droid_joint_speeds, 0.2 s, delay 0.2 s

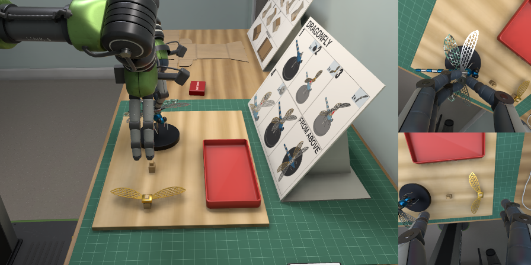R joints 10 5 86 40 -97 83, 491 -226 158, 0 0 -100, -1 -100 0, 126, tips 0 -75 146, 12 74 147, -12 74 147. L joints -27 9 75 30 -54 132, 497 -42 120, -2 -2 -100, 45 -89 1, 4, tips 0 10 143, 12 -13 146, -12 -9 145. Torso joints 841. Base. Camera 569 -835 544, 3 84 -54, 100 -4 0

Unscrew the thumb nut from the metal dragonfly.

[0.00, 0.00, 0.00, 0.00, 0.00, 0.00, 0.00, 0.000, 0.000, 0.000, 0.000, 0.000, 0.000, 0.000, 0.000, 0.000, -0.09, -0.06, 0.09, -0.54, 0.20, 0.89, 1.00, 0.000, 0.000, 0.000, 0.000, 0.000, 0.000, 0.000, 0.000, 0.000, 0.000, 0.000, 0.000, 0.00]
